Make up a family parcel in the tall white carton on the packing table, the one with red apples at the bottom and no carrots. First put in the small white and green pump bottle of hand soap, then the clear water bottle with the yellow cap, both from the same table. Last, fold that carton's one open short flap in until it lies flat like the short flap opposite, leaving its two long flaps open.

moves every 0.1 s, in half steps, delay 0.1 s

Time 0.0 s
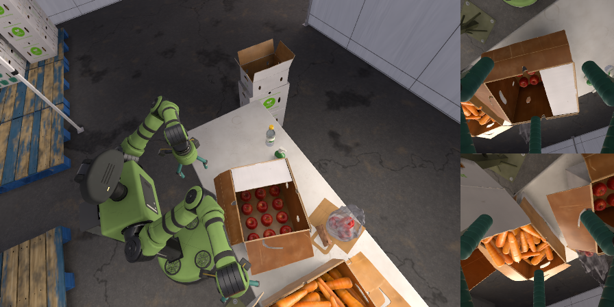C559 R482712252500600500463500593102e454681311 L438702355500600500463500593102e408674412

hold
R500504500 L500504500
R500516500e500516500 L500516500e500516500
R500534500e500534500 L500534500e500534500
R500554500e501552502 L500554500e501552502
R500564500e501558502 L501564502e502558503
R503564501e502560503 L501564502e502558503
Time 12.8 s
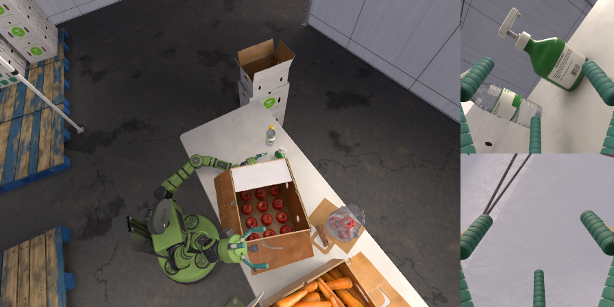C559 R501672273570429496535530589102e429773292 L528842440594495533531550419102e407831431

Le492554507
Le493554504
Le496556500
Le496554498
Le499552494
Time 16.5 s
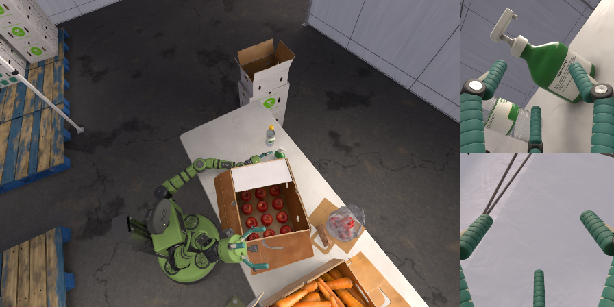C559 R501672273571429496535530589102e429772292 L537842443595495531530551419078e412834426

L529508506
L516504504
L511504503
L508502502
L508500502
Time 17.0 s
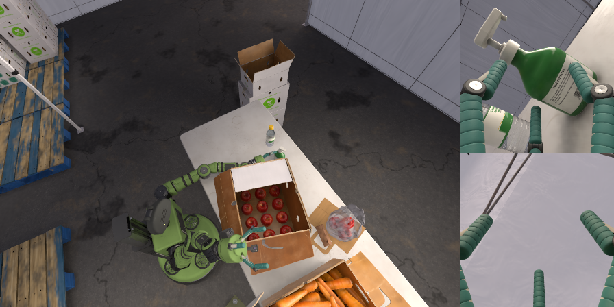C559 R501672273570429496535530589102e429772292 L542844444595495532530550419078e419839416

L508500502
L508500502
L508500502499498498500
L507500503
hold
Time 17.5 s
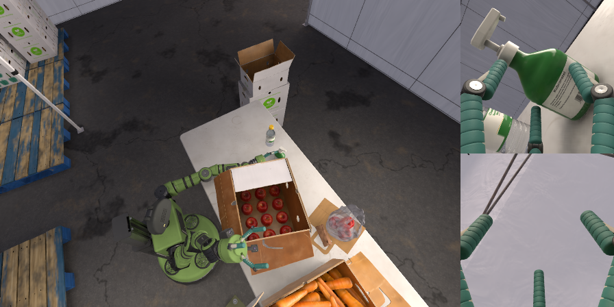C559 R501672273570429496535530589102e429772292 L544844444595495532530550419078e422840411

L502502503500500500500
hold
hold
hold
hold
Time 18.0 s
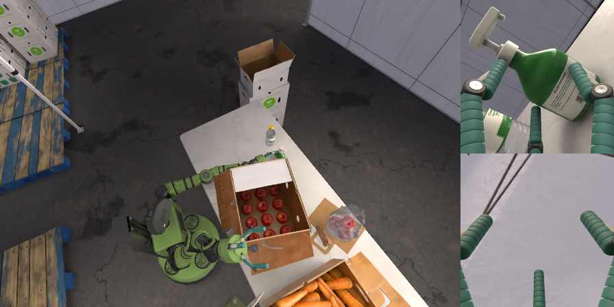C559 R501672273570429496535530589102e429772292 L544844445595495532530550419078e423842407

L501500495
L501498490
L501498486
L499498487
L498500485
L497500483
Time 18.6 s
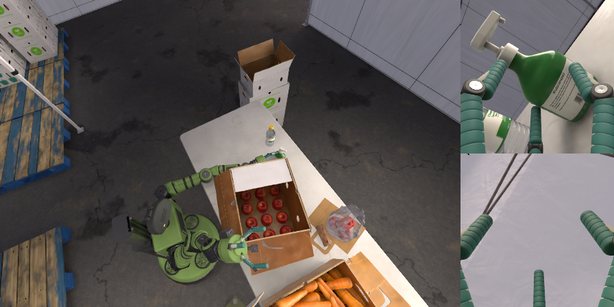C559 R501672273570429496535530589102e429772292 L544844443594495532531550419078e423841409

L497502483
L496502486
L498502485
L499500487
L499500487
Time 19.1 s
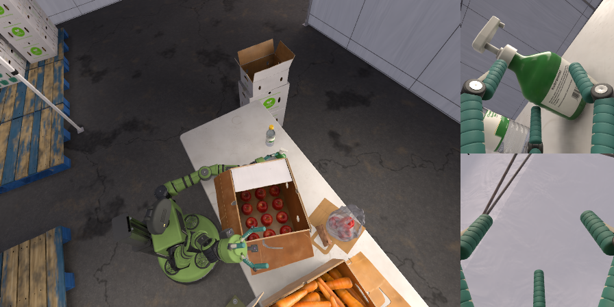C559 R501672273570429496535530589102e429772292 L544844439594495532531550419078e421839412

L499500487
L500500484
L500500484
L500500484
L499500487
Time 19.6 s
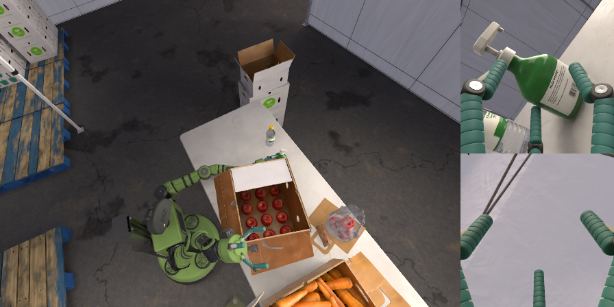C559 R501672273570429496535530589102e429772292 L544844437594495532531550419078e420838413

L499500491
hold
hold
L498500508500502500494
L495500519
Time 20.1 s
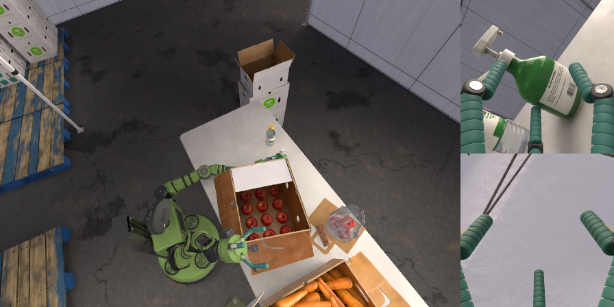C559 R501672273570429496535530589102e429772292 L543844435594495532531550419078e420838414

L498500527500504500500
L502500529
L507498524501502497500
L510500520
L511500514
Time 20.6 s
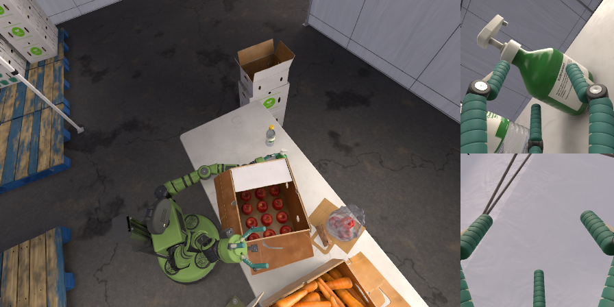C559 R501672273570429496535530589102e429772292 L544843440595494530529550418072e420839414

L511500510500500500500
L510502501
L506502494
L504502491500502500500
L499500491500504500500
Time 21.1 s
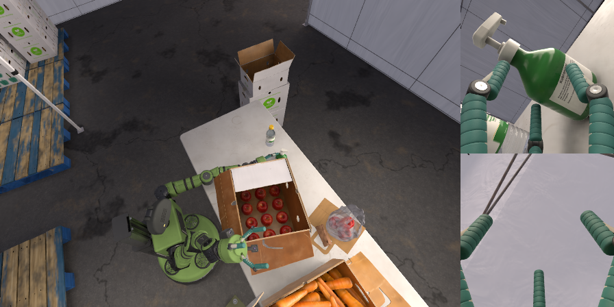C559 R501672273570429496535530589102e429772292 L546844441595494530529550418072e424842406

L497498490500506500500
L495498489500506500500
L495498489500506500500
L495500489500506500500
L495500489500506500500
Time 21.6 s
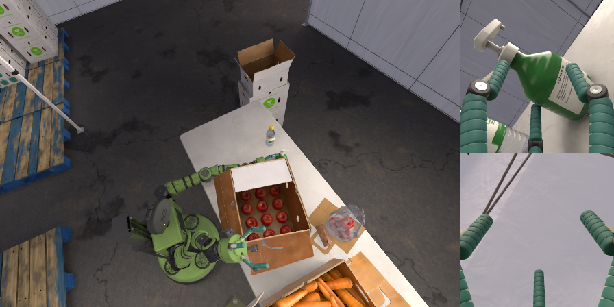C559 R501672273570429496535530589102e429772292 L545844439596494527526550417072e422841410

L494500487500508500500
L495500489500508500500
L495500489
L495500489500506500500
L494500487501506502500
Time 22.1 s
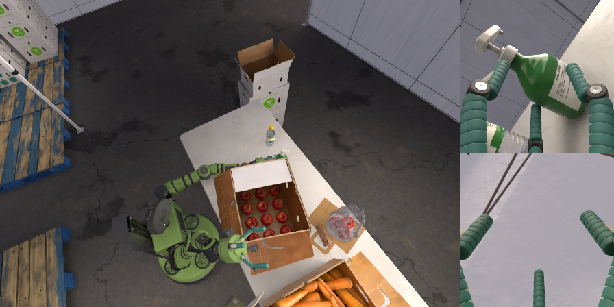C559 R501672273570429496535530589102e429772292 L544844437597494522522550416072e420840415

L495500489501506502500
L495500489500506500500
hold
hold
hold
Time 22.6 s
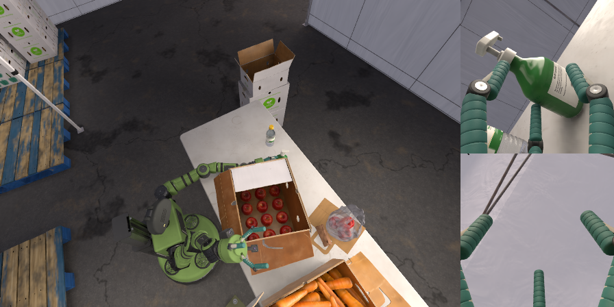C559 R501672273570429496535530589102e429772292 L543844434598494519519550416072e418840418

hold
L499498503498498501500
L500498507498494501500
L499496510499490503500
L498496513501488502500
L497496511501488502500
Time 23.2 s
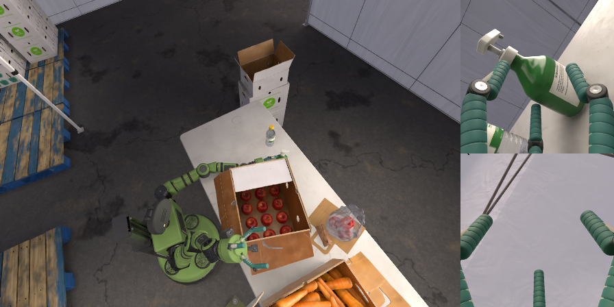C559 R501672273570429496535530589102e429772292 L543843435598495521521550416072e418839418

L498496513500488500500
L501496509498488501500
L502498508498490501500
L506498506500492500500
L508500505500494500500
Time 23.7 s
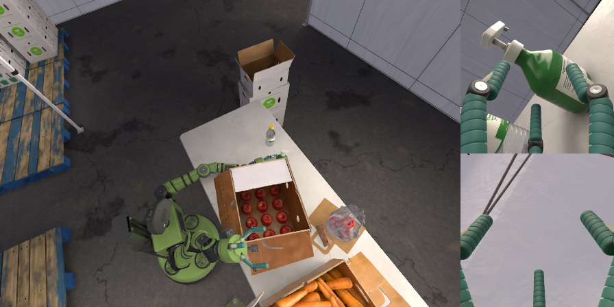C559 R501672273570429496535530589102e429772292 L543842437596495529528550418072e419836416

L511502503
L511502503500496500500
L511500503501496502500
L511500503
L511500503500496500500
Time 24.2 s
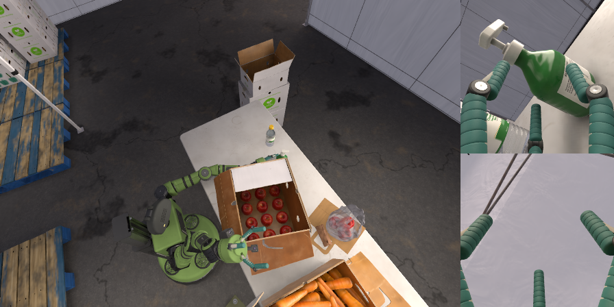C559 R501672273570429496535530589102e429772292 L545843438594495532530550419072e422838410

L509500504500496500500
hold
hold
L500500500
hold
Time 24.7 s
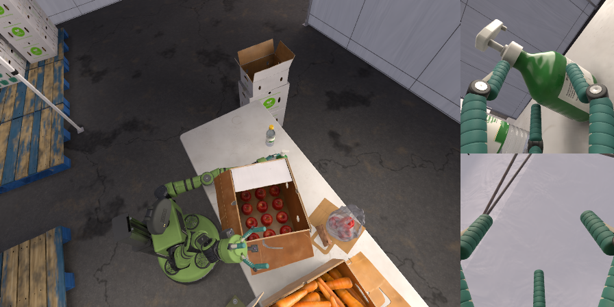C559 R501672273571429496535530589102e429772292 L547842439594496534532550419072e425840402

L500500500500500500490
L500500500
L500500500
hold
L500500500500500500489
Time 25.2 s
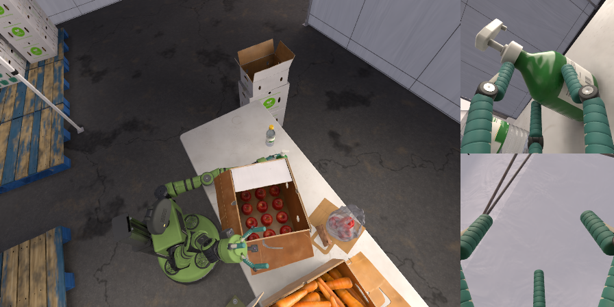C559 R501672273570429496535530589102e429772292 L547843439594496534532550419062e425840402

hold
hold
hold
L500500500500500500493
hold
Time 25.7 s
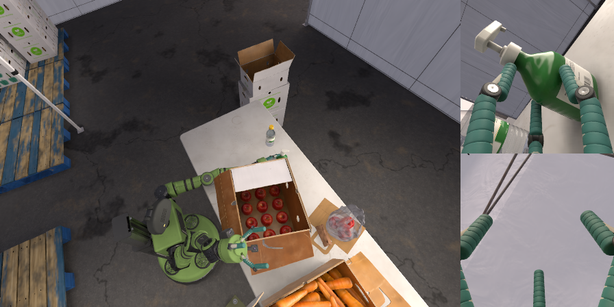C559 R501672273570429496535530589102e429772292 L547843439594496534532550419057e425840402

hold
L496498500
L488496500500498500500
L482494501
L478492502
L475490501
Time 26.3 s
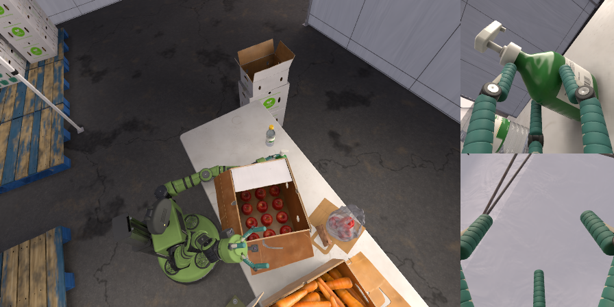C559 R501672273570429496535530589102e429772292 L545843439594496535532550420057e423838408

L471492502
L464494503499498498500
L455496504
L450496502500496500500
L447494504
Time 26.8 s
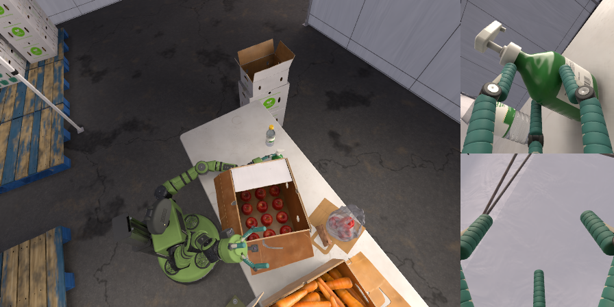C559 R501672273570429496535530589102e429772292 L538842439593496536533550420057e416834420

L442496505502496499500
L437496503501494497500
L428498504501492497500
L421498506499490498500
L418496508500490500500
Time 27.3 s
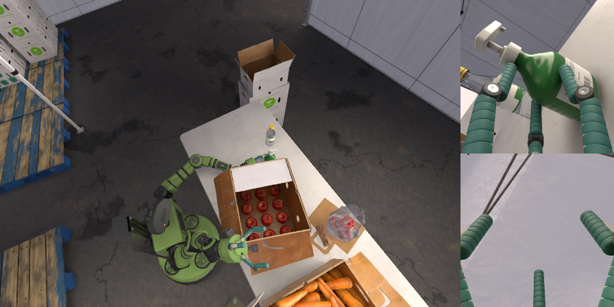C559 R501672273570429496535530589102e429772292 L525842440592496540536550421057e407830431

L415496507500490500500
L415496507502490499500e448488538
L415496507501490497500e446486535
L415498507501490497500e447488532
L415498507501488497500e449498531
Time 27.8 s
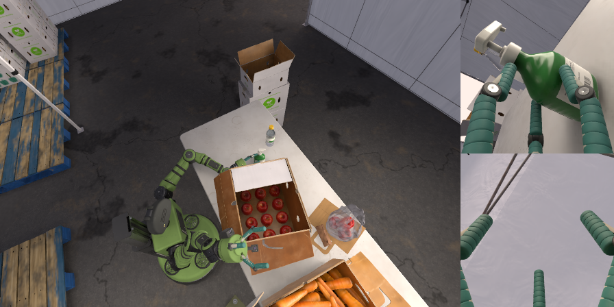C559 R501672273570429496535530589102e429772292 L507842441588497546542550424057e395827441

L415498507500488500500e448500529
L415496507502488499500e448500527
L415496507502490499500e447500525
L415496507501490497500e448500522
L415496507501488497500
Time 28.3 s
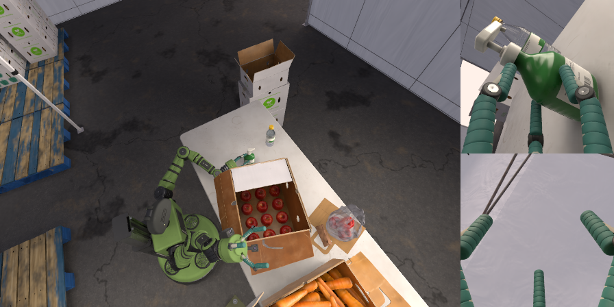C559 R501672273570429496535530589102e429772292 L489842442585497553547550428057e384826447

L418498508499488498500
L429498506
L442500505502492499500
L457500503
L467502504502496499504
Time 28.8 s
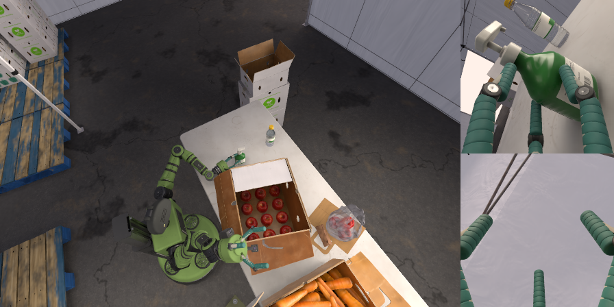C559 R501672273570429496535530589102e429772293 L473842443581497559552550431057e373827450

L473504502500496500500
L473504502
L481502500
hold
hold
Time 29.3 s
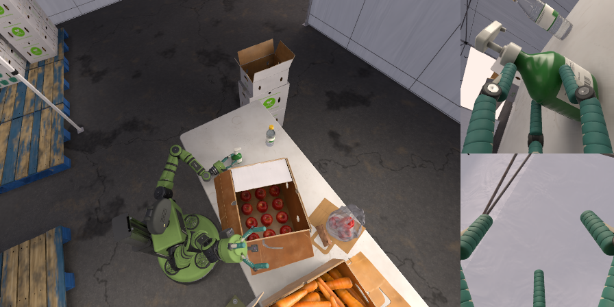C559 R501672273570429496535530589102e429772293 L468843444580497560554550432057e369828451

hold
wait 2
L500500500500500500540
L500500500500500500540
L500500500500500500540
L500502500500500500531
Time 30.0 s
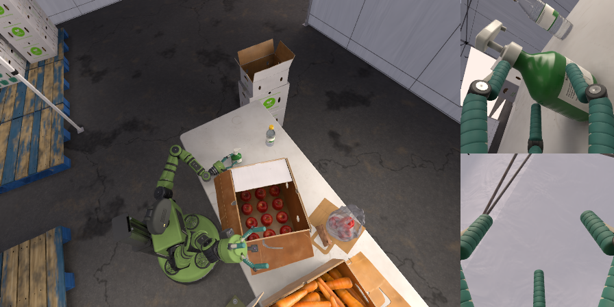C559 R501672273570429496535530589102e429772293 L468842444580496560554550432083e369828452

hold
hold
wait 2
L500494500495498499500
L499482503487494498500
L498464504477490497500
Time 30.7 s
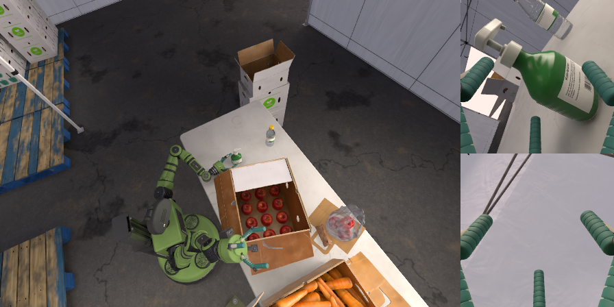C559 R501672273570429496535530589102e429772293 L468843444579497561554550432102e369828452

L497450507467484499500
L497442507461482501500
L497438507456480501500
L497440507454482502500
L497444507454482505500
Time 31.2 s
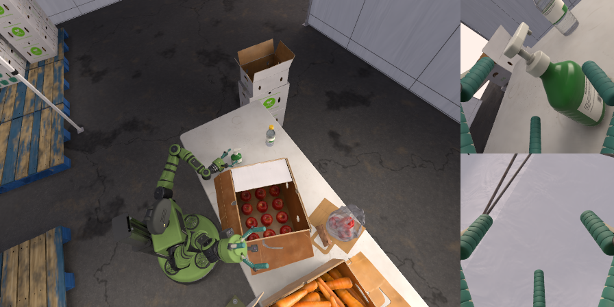C559 R501672273570429496535530589102e429772293 L467833445573511568562533429102e371823450

L499450505454486509500e511454484
L502456503454488514500
L504462502455492518500
L507470500455496523500
L507474500456498524500
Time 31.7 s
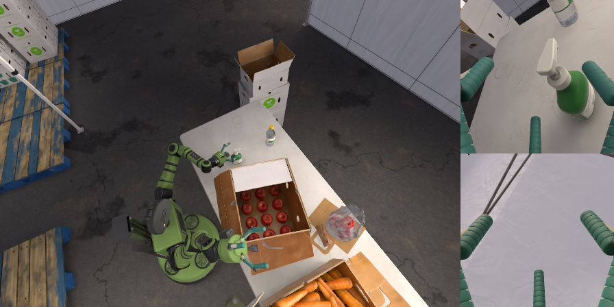C559 R501672273570429496535530589102e429772293 L467823446564538567568514428102e374814447

L508478498457500526500
L508478498457500526500
L510478497457500526500
L510478497457500526500
L508478498459500525500
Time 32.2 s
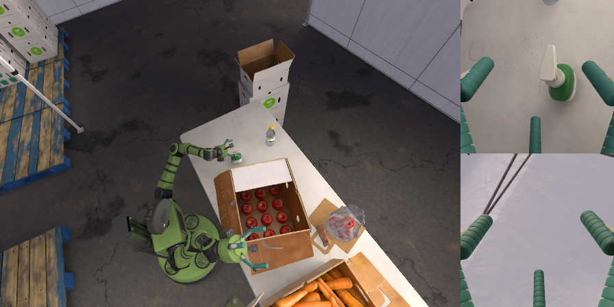C559 R501672273570429496535530589102e429772293 L469818446553568551567503426102e380808442

L508478498459500525500
L506478499462500523500
L506482499466500521500
L506486499473500517500
L504490500481500511500
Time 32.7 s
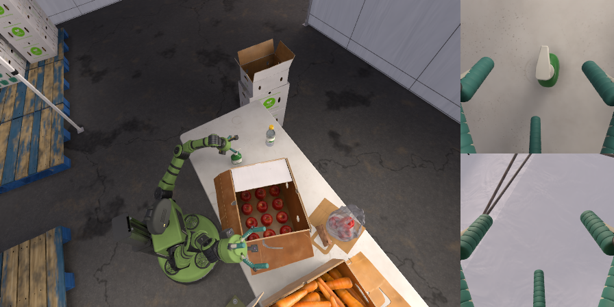C559 R501672273571429496535530589102e429772293 L470813445540588528568493427102e390802434

hold
hold
hold
hold
L504524502497498507478
L508546505491498512500
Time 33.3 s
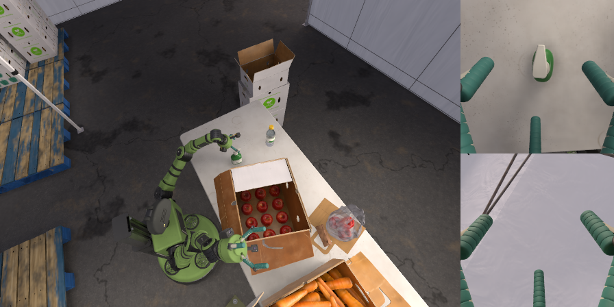C559 R501672273570429496535530589102e429772293 L471812445535591520568490427102e394800430

L512566504487498517500
L513568506487500517500
L512564504489500516500
L509556504490500515500
L509550504493500511500
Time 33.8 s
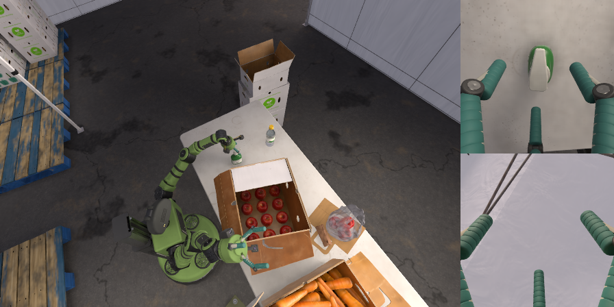C559 R501672273571429496535530589102e429772293 L473823446525596514569492428080e399805429

L509544504494500509500
L507530503496500505500
L503514501498500504500
hold
L500500500500500500460
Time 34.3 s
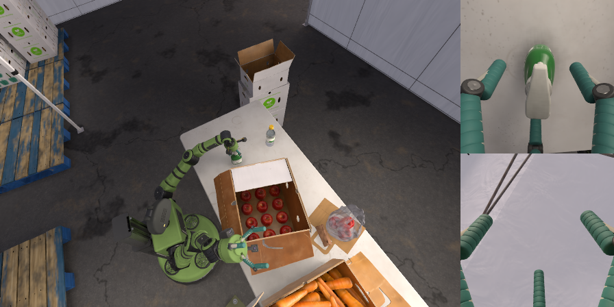C559 R501672273571429496535530589102e429772293 L474832447519598509570493429080e403808427

L500500500500498500460
L500500500500498500460
L500500500500500500460
L500500500500500500460
L500500500500500500460
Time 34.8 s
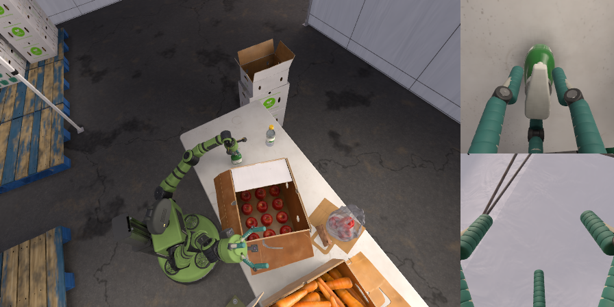C559 R501672273570429496535530589102e429772293 L474832447519598509570493429040e403808427

hold
hold
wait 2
R500494500e501496497 L500494500e497490499
R500482500e501482497 L500482500e499476498
R500464500e500464496 L500462500e498458497
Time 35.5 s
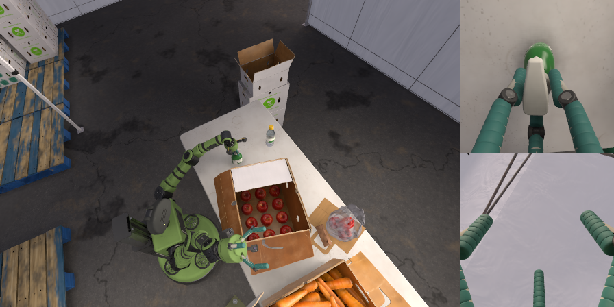C559 R501672273570429496535530589102e429772293 L474832447519598509570493429031e403808427

R499448498e498450489 L499444498e501446495
R498440497e498444489 L499436498e503442493
R499448498e501446506 L499444498e499446503
R500464500e501462513 L500462500e498462504
Re501480513
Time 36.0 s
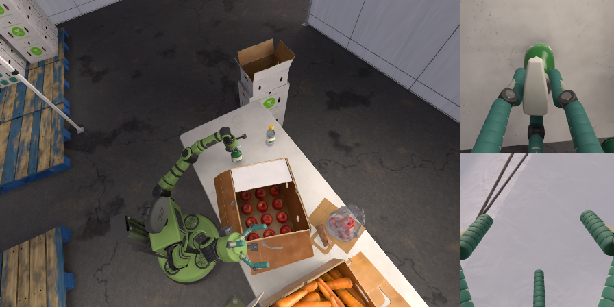C559 R501662273570429496535530589102e429763291 L474822447519598509570493429031e403798426

hold
hold
hold
L499496498
hold
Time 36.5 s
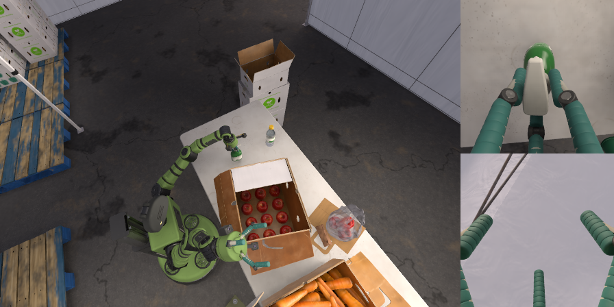C559 R501660273571429496535530589102e429761293 L474820447519598509570493429031e403795426

L502498499502502499500
L512502497507506496500
L524506497515512493500
L537512496523520491500
L546514495528524488500
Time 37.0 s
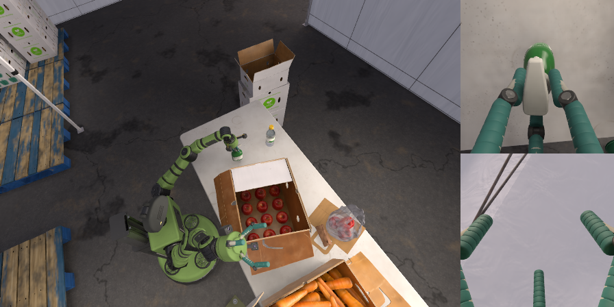C559 R501660273570429496535530589102e429761293 L476820447521597512568494427031e403796427

L552516494531528486500
L557516494533528485500
L557516494536530485500
L559516493536530485500
L559516493535530484500
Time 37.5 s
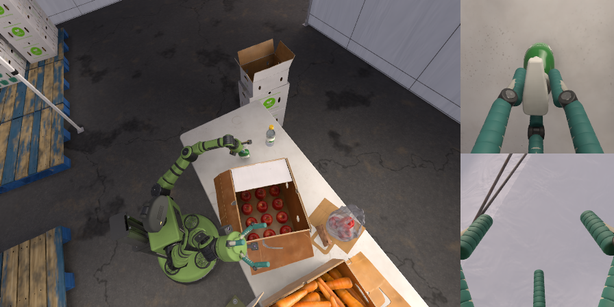C559 R501660273570429496535530589102e429761292 L487824446533590528553507416031e403799428

L559516493535530484500
L557516494535530484500
L557514494535528484500
L556516492535528484500e502514503
L556514492535528484500
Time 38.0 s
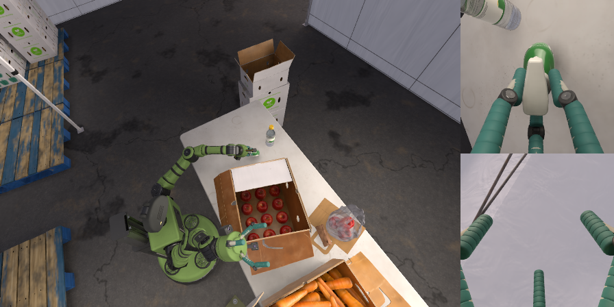C559 R501660273571429496535530589102e429761292 L499828445550577540536524410031e404803430

L556516492536530485500
L558514491536530485500
L559516493536530485500
L558514491535530484500
L558514491535530484500
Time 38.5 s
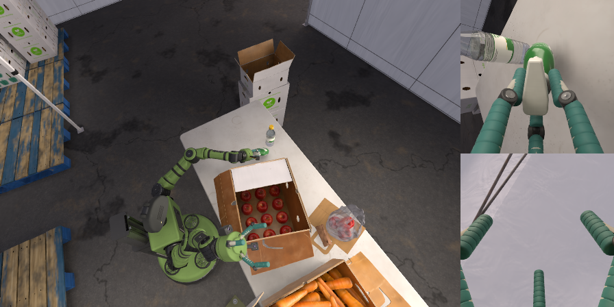C559 R501660273570429496535530589102e429761292 L511832443566560546521544413031e405807430

L558514491535530484500
L558516491536528485500
L559518493537528484500
L560520499539522483500
L559526509541514482500
